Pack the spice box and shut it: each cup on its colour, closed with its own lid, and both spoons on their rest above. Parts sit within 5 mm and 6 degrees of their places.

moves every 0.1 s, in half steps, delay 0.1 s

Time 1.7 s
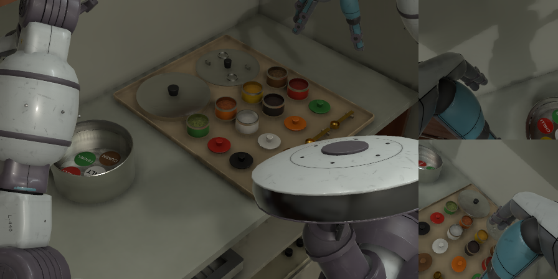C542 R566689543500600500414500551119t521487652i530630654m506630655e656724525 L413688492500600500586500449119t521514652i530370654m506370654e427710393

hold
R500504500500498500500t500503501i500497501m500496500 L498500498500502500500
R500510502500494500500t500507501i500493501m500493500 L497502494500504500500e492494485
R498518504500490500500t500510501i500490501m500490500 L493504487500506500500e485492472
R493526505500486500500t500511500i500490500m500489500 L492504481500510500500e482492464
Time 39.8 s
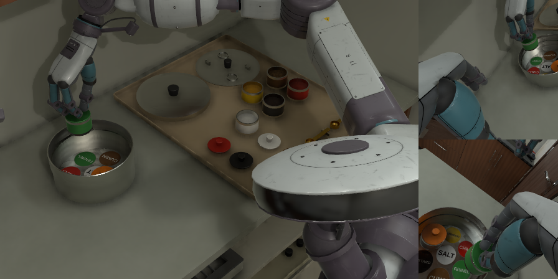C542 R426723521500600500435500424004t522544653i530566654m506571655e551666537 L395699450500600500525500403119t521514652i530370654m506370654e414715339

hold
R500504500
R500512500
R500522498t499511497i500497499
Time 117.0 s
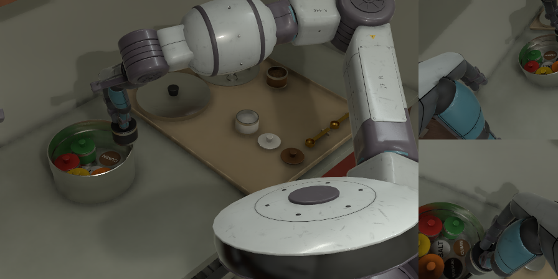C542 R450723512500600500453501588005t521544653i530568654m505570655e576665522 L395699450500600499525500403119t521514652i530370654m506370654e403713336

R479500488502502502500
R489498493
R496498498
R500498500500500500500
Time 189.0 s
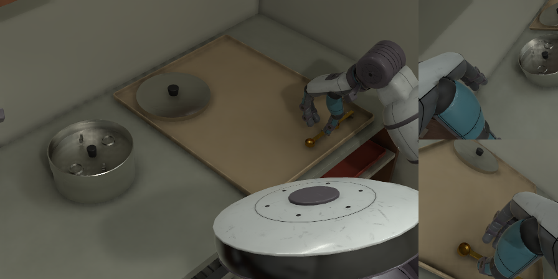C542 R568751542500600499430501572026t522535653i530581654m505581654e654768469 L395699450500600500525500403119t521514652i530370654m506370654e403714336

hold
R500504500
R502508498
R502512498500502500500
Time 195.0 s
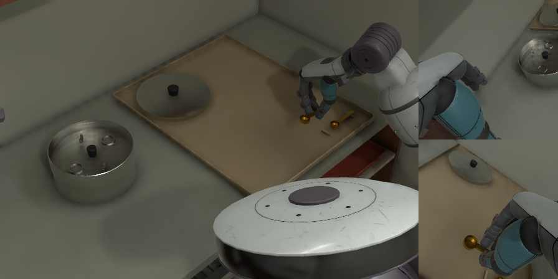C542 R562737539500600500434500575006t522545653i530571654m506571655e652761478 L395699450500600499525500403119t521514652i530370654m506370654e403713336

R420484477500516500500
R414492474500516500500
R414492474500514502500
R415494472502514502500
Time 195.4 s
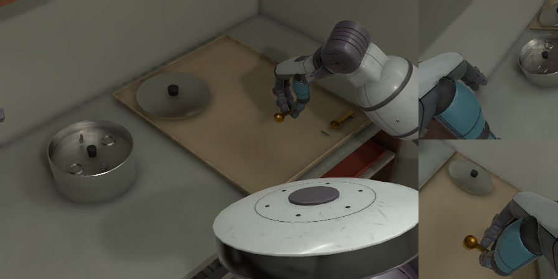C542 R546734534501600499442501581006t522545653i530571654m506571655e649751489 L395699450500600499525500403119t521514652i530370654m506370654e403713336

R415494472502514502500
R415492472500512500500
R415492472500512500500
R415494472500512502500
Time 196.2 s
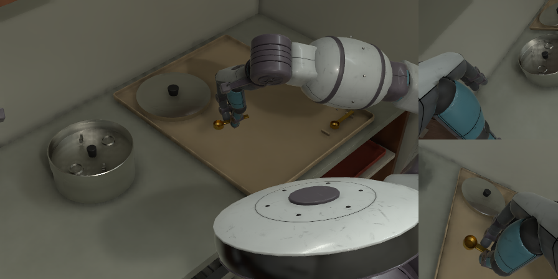C542 R511732523501600500459500591006t522545653i530571654m506571654e634712511 L395699450500600499525500403119t521514652i530370654m506370654e403713336

R413494472500512502500e420364531
R412494474500512502500
R412494474500514502500
R412492474500514500500
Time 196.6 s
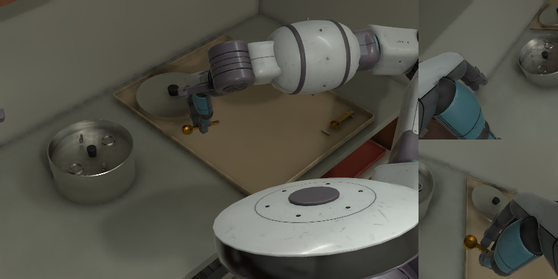C542 R494731517500600500467500594006t522545653i530571654m506570654e618685518 L395699450500600499525500403119t521514652i530370654m506370654e403714336

R413490472500512500500
R413492472500512502500e389418500
R413492472500514502500
R413496470500514502500
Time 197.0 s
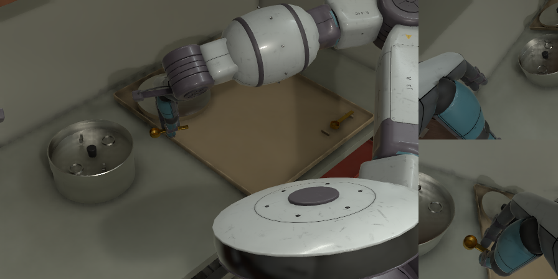C542 R476729512500600500476500597006t522545653i530571654m506570654e596663519 L395699450500600499525500403119t521514652i530370654m506370654e403713336

R413496468502512500500
R415494470500512500500
R415492472500512502500e394466480
R419494473500512502500
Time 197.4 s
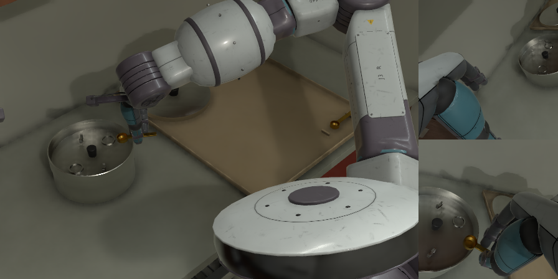C542 R458728506501600500486501599006t522545653i530571654m506570654e572650516 L395699450500600499525500403119t521514652i530370654m506370654e403713336

R424496473500512502500
R432494476500512500500
R438496479502510500500
R446504482502508500500e434496480
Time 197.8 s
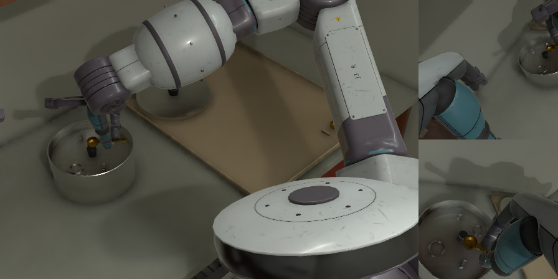C542 R444727500501600499494501600006t522545653i530571654m506570654e553645511 L395699450500600499525500403119t521514652i530370654m506370654e403713336

R453514485500508502500e444520494
R467528490e459538507
R482536496
R494538499e485526508
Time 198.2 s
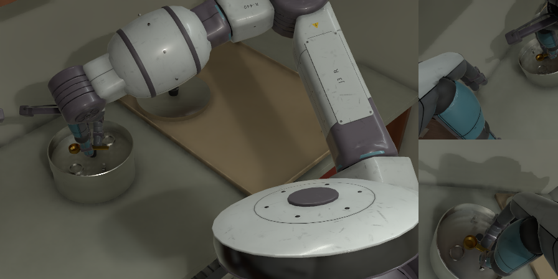C542 R435731497500600500499500600006t522545653i530571654m506570654e541648509 L395699450500600500525500403119t521514652i530370654m506370654e403714336

R498534498
R500530498
R500524500
R500518500
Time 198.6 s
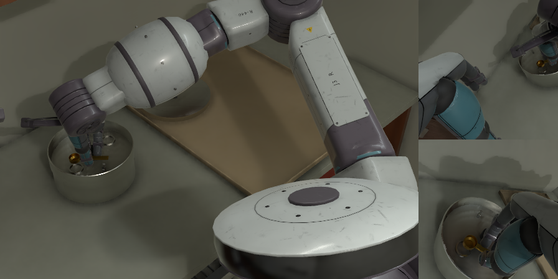C542 R434737497500600500498500600006t522545653i530571654m506570654e539652510 L395699450500600500525500403119t521514652i530370654m506370654e403714336

R500512500
R500506500
hold
hold
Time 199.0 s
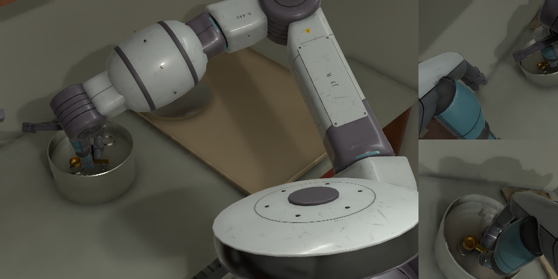C542 R434740497500600500498500600006t522545653i530571654m506570654e538653510 L395699450500600500525500403119t521514652i530370654m506370654e403714336

hold
R500502500
R500504500
R500508500
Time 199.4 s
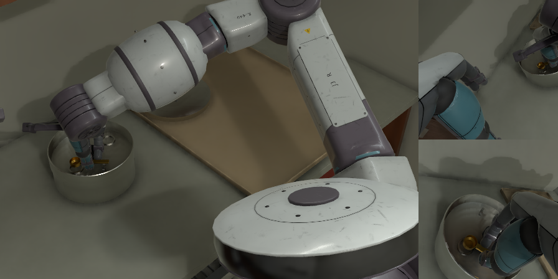C542 R434740497500600500498500600006t522545653i530571654m506570654e538653510 L395699450500600500525500403119t521514652i530370654m506370654e403714336

R500510500
R498510500
R498508502
R498508502
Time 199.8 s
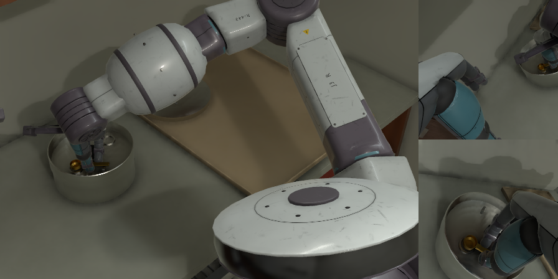C542 R434742497500600500498500600006t522545653i530571654m506570654e537654510 L395699450500600500525500403119t521514652i530370654m506370654e403714336

R500508500
R500508500
R500506500
hold
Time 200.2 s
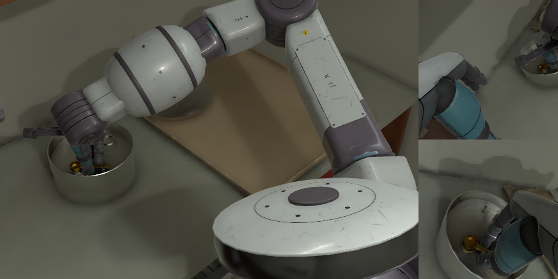C542 R434743498500600500498500600006t522545653i530571654m506570654e537654510 L395699450500600500525500403119t521514652i530370654m506370654e403714336

hold
Rt500503499i500497499m500499500
Rt500499500i500499500m500499500
Ri500501500m500501500
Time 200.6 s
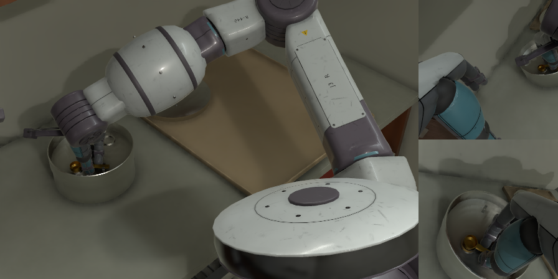C542 R434743498499600500498500600006t522544653i530571654m506571654e537654511 L395699450500600500525500403119t521514652i530370654m506370654e403714336

hold
Rt500499500i500502500m500502500
Ri500502500
Rt500495500i500505500m500504500
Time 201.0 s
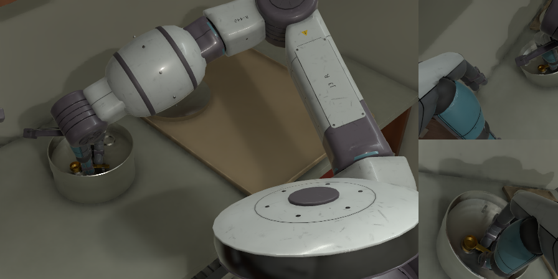C542 R434743498500600500498500600008t522543653i530572654m506572654e537654511 L395699450500600500525500403119t521514652i530370654m506370654e403714336

Rt500494500i500505500
Ri500505500
Rt500496500
hold
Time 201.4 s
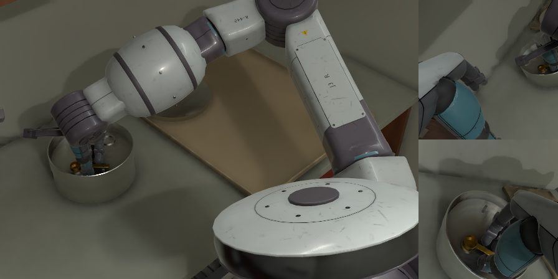C542 R434744498500600500498500600017t522539653i530577654m506576654e537654510 L395699450500600500525500403119t521514652i530370654m506370654e403714336

hold
R500500500
R500496500t500501500i500501500m500501500
R500492500t500505499i500498500m501500500
